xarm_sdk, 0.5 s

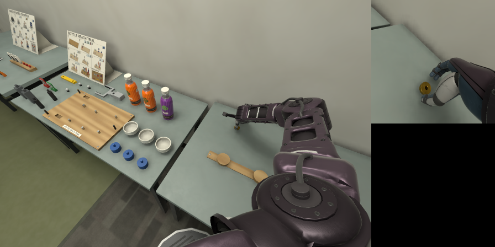R 437 -557 37, 0 0 -100, 50 -86 0, 44, tips 12 11 105, 20 68 105, 5 68 106, -8 34 56, -18 33 50. Base. Head -31 50. Camera 117 -43 690, 55 -33 -77, -51 -86 0
arm.set_servo_cartesian([437.1, -556.6, 37.4, 179.9, 0.1, 30.3])
arm.set_gripper_position(462)
arm.move_thumb(12.5, 11.2, 104.5)
arm.move_index(19.6, 67.6, 105.4)
arm.move_middle(5.4, 67.6, 105.6)
arm.move_ring(-8.1, 33.6, 55.6)
arm.move_little(-18.3, 33.2, 50.1)
base.move(0.0, 0.0, 0.0)
head.move(-30.7, 50.1)

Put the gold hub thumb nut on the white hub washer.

arm.set_servo_cartesian([435.9, -558.6, 17.1, 179.9, 0.1, 30.3])
arm.set_gripper_position(466)
arm.move_thumb(13.1, 10.7, 104.0)
arm.move_index(19.7, 67.9, 105.2)
arm.move_middle(5.3, 67.5, 105.1)
arm.move_ring(-8.0, 33.7, 55.0)
arm.move_little(-18.1, 33.1, 49.4)
base.move(0.0, 0.1, 0.0)
